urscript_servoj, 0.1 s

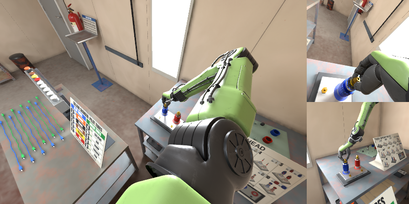R joints -56 91 97 -22 115, 353 -537 985, 1 2 -100, 89 -46 0, 5, tips 11 38 123, 24 57 125, 5 57 124, -10 40 60. Torso joints 893. Base. Head -52 50. Camera 96 -62 1644, 40 -51 -77, -79 -61 0
servoj([-0.9796, 1.5948, 1.6880, -0.3801, 1.9990])
rq_move(243)
set_thumb([0.011, 0.038, 0.123])
set_index([0.024, 0.057, 0.125])
set_middle([0.005, 0.057, 0.124])
set_ring([-0.010, 0.040, 0.060])
set_torso([0.893])
set_base([0.000, 0.000, 0.0000])
set_head([-0.9089, 0.8729])

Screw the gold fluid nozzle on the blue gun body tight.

servoj([-0.9818, 1.6009, 1.6893, -0.3779, 2.0054])
rq_move(251)
set_thumb([0.012, 0.036, 0.124])
set_index([0.024, 0.058, 0.125])
set_middle([0.005, 0.058, 0.125])
set_ring([-0.010, 0.040, 0.062])
set_base([0.000, 0.000, -0.0003])
